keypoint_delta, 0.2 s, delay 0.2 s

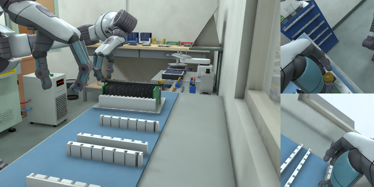R -167 128 534, 0 100 0, 97 0 -25, 52, tips 21 22 153, 34 94 154, 9 94 154. L -147 223 1061, -1 100 1, 53 0 85, 30, tips 22 -33 153, 34 -83 154, 9 -83 155. Base. Camera 351, 0 27 96, 100 -2 0

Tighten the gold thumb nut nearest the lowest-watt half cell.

R499499501495500502504500499t499500500i500500500m500500500 L497497502464499501536499497t500500500i500501500m500500500 B500500500
